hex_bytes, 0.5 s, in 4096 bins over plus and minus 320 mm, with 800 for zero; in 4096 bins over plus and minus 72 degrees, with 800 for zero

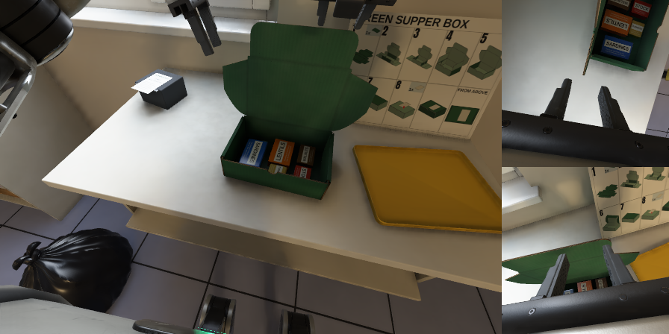R 151 105 410, 22 68 70, 95 0 -30, 50. L -88 181 505, 31 95 -7, -24 1 -97, 40. Base. Camera 427, 0 77 63, 100 0 0

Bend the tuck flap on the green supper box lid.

8827B287C8028378018C482A7E78FE796819832A3E800800800
